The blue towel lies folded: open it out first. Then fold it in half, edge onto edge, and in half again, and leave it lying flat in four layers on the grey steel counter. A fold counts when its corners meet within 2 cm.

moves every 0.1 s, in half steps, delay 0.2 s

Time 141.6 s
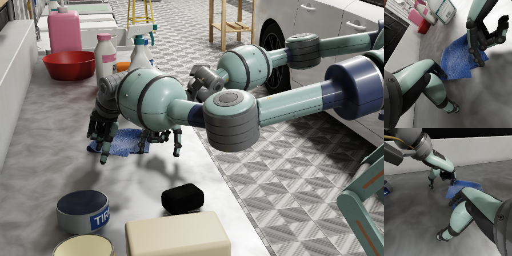C522 R480627522487584447405505532054t515500624i515595625m507544574r490540566e584575579 L445625518477596487529495405053t515500624i515407626m506456574r490460566e522576442

L494506500i501499500
Ri498496501 L492506497
L492506497
L496508498
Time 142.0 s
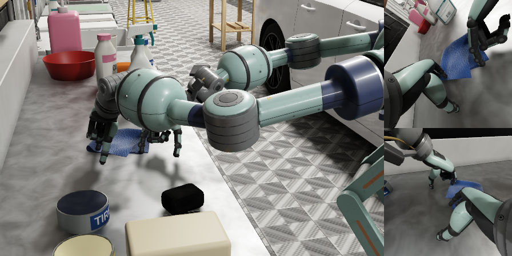C522 R480627522487584447405505532054t515500624i515595625m507544574r490540566e584575579 L444625518477596488529495405053t515500624i515407625m506456574r490460566e521576444

Ri498496500 L498508498
Li499498500
Ri498495500
hold
L498508498
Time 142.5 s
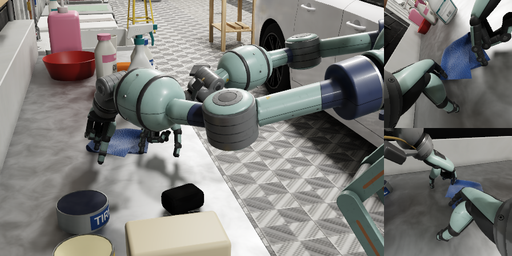C522 R480627522487584447405505532054t515500624i515594625m507544574r490540566e584575579 L443625519477596488529495404053t515500624i515407626m506456574r490460566e521576444

L494508498
L492508497
L494508498i499497499
Ri498494501
Ri497494501
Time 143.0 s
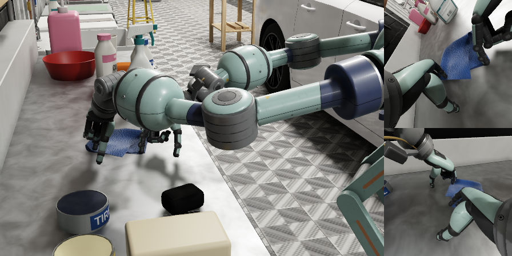C522 R480627522487584447405505532054t515500624i515594625m507544574r490540566e584575579 L442625519477596488529495404053t515500624i515407626m506456574r490460566e521576445

Li500498500
hold
R506506500 L500504498
R506496500i498494500 L500492498i501499500e491490538
R508486501 L502480496
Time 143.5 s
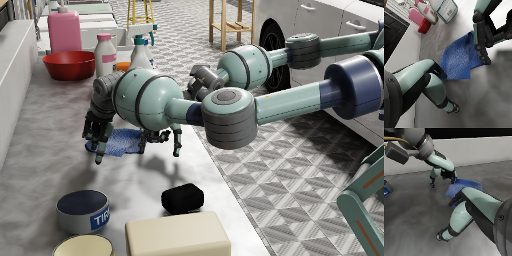C522 R480627522487584447405505531054t515500624i515594626m507544574r490540566e584575579 L442625519477596488529495405054t515500624i514406625m506456574r490460566e521576446

R508476501 L513472493
R506472502i501502500 L529472488i500501500
R506476504i502504500 L539478483i500502500
R504484506i502505500 L546486479
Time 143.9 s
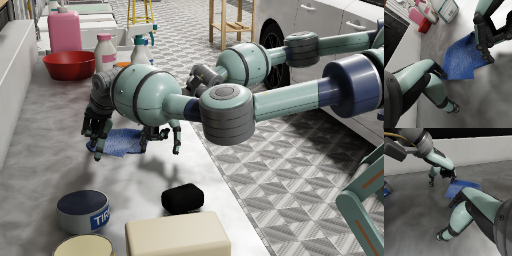C522 R480625523488584447405506532051t515500624i513588626m507544574r490540566e583574579 L442622519477596487530494405054t515500624i515405625m506456574r490460566e521573445

R504490504 L547496479
L545500481
R506496498 L543502483
R508496499 L541504483
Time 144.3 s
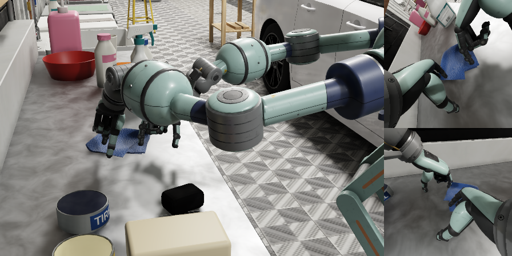C522 R479621524488584447405507532053t515500624i515593626m507544574r490540566e583572580 L452620514477596486530494405053t515500624i515407625m506456574r490460566e524573433

L527502488
hold
R506498500 L504500500
hold
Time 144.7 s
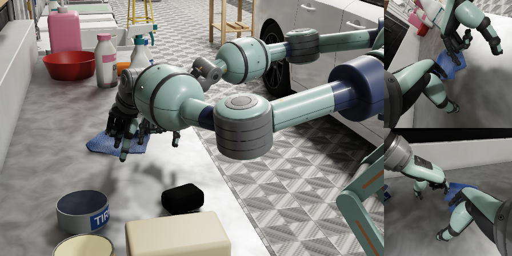C522 R479621524488584447405507532053t515500624i515593626m507544574r490540566e583572580 L458620511477596486530494405053t515500624i515407625m506456574r490460566e526573428

hold
hold
R512508503 L508506497
R515518509 L514514497
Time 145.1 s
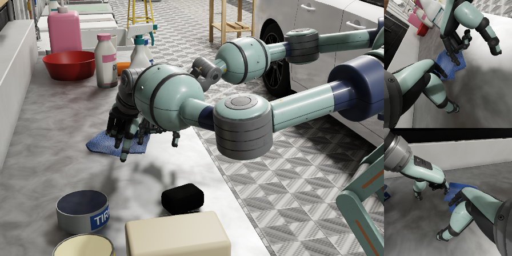C522 R479621524488584447405507532053t515500624i515593626m507544574r490540566e583572580 L458621512477596486530494405053t515500624i515407625m506456574r490460566e526573428

R513522509 L514520499
R508518503 L510518501
R506516498 L506514498
R508512497 L506512498
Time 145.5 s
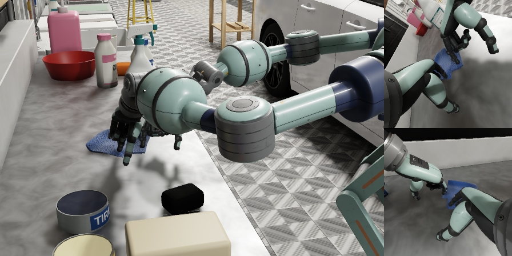C522 R480625526488584447405507532053t515500624i515593626m507544574r490540566e584574582 L460624512477596486530493405053t515500624i515407625m506456574r490460566e526574427

R508508499 L506506498
L510504499
L514502499
Ri498499500 L518502499
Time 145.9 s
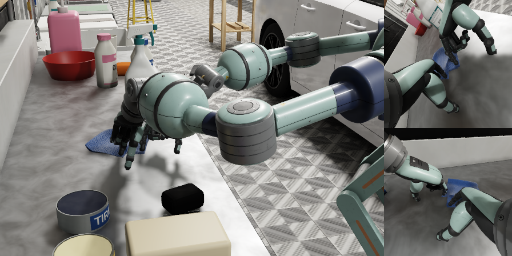C522 R480626526487584447405506532054t515500624i516594626m507544574r490540566e584575582 L461626512477596487530494405053t515500624i515407625m506456574r490460566e527575426

Ri498499499 L520502499
Ri498499499 L520502499i501501501
L518502501
Ri498498500 L518502503
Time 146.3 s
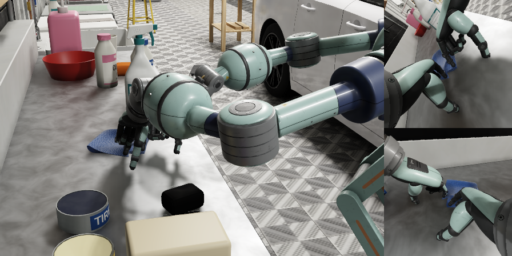C522 R480626526487584447405505532054t515500624i516594625m507544574r490540566e584575582 L464626512477596487530494405053t515500624i514406625m506456574r490460566e527575424

hold
hold
hold
Ri498498501 Li502501500
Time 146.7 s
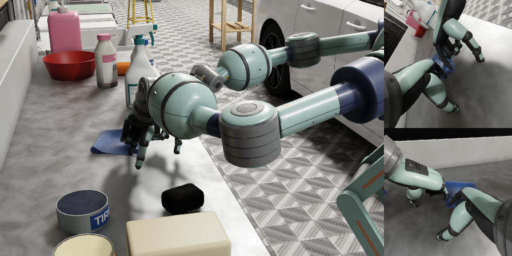C522 R480626526487584447405505532054t515500624i516594625m507544574r490540566e584575582 L467626513477596487530494405053t515500624i514406626m506456574r490460566e528575424

R508506499
L502494498e488498523
Ri498497500 L500476498498502498500
L492462501496510496500
L483460509494522494500i499500500
L475468514495532490500
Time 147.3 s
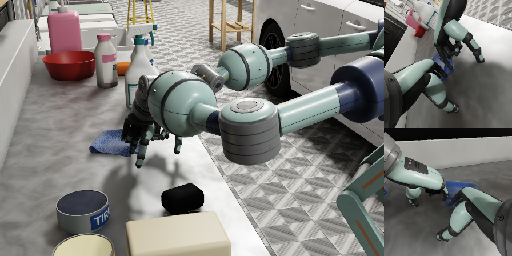C522 R480626526487584447405505532053t515500624i515594626m507544574r490540566e584575582 L466623512477596486529493404053t515500624i516407626m506456574r490460566e527572425

L473476518495536490500
Ri498497500 L474484522495536490500
Ri497497500 L478490527495536492500
L484496533495536492500
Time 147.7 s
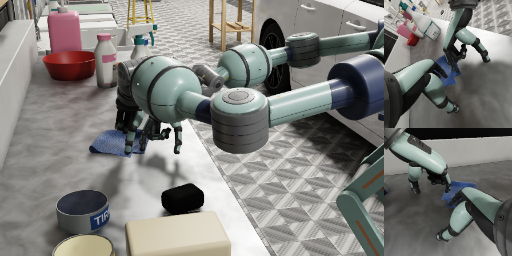C522 R480626526487584447405505532053t515500624i515593625m507544574r490540566e584575582 L461617516481597487505488401053t515500624i515407625m506456574r490460566e522571436

L489498537495536492500
L496498532496528494500
L503498516
hold
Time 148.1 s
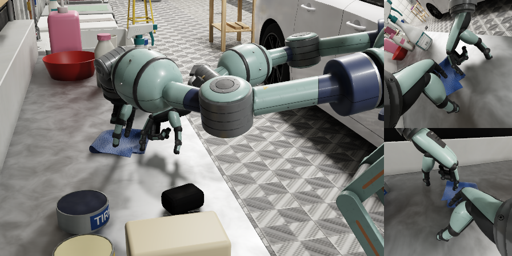C522 R480626526487584447405505532053t515500624i515593625m507544574r490540566e584575582 L457616524484598489478485404053t515500624i515407625m506456574r490460566e519570453

hold
hold
hold
Ri499497501 L502500500
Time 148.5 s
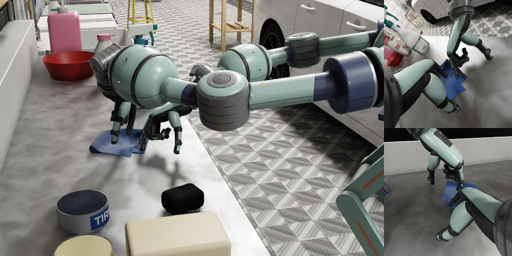C522 R480626526487584447405505531054t515500624i514594625m507544574r490540566e584575582 L458616525484598489475485404053t515500624i515407625m506456574r490460566e519570454

L502500500
L502500500
hold
hold
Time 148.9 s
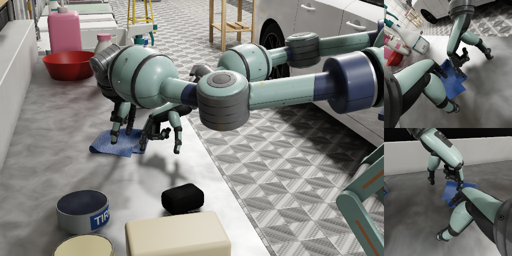C522 R480626526487583447405505532053t515500624i515593626m507544574r490540566e584575582 L457616525484598488475485404053t515500624i515407625m506456574r490460566e519570454

hold
L513508513
Ri499498500 L524518528
L526526534
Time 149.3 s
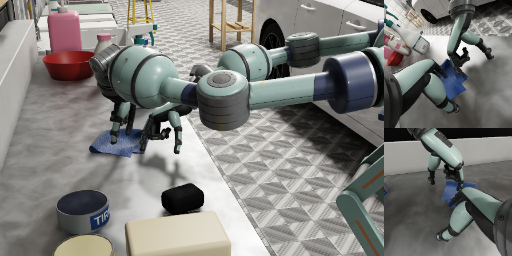C522 R480626526486584447405505532053t515500624i515593626m507544574r490540566e584575582 L457616525484598489475485404053t515500624i515407625m506456574r490460566e519570454

Ri499498499 L520528527
L515526517
L508520507
Ri498498500 L504514500
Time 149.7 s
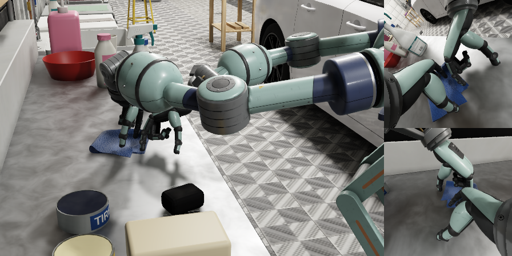C522 R480626526487584447405505532053t515500624i515593625m507544574r490540566e584575582 L462622532484598488475485404053t515500624i515407625m506456574r490460566e519574456

L504508498
L504508498i500499500
L504508502i500498500
Ri498497501 L505508508e497494544
